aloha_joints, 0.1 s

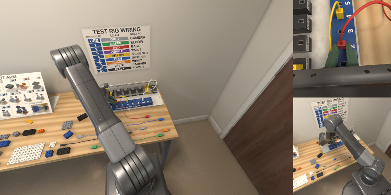R joints -27 64 76 -38 66 142, 610 78 67, 0 -64 -77, -100 1 0, 16. Torso joints 530. Base. Head -12 44. Camera -88 -16 755, 70 -15 -70, -21 -98 0
[-0.465, 1.119, 1.325, -0.669, 1.151, 2.473, 0.14, 0.530, 0.000, 0.000, 0.000, -0.209, 0.769]

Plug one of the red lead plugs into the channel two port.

[-0.460, 1.133, 1.321, -0.662, 1.138, 2.467, 0.00, 0.530, 0.000, 0.000, 0.000, -0.207, 0.767]
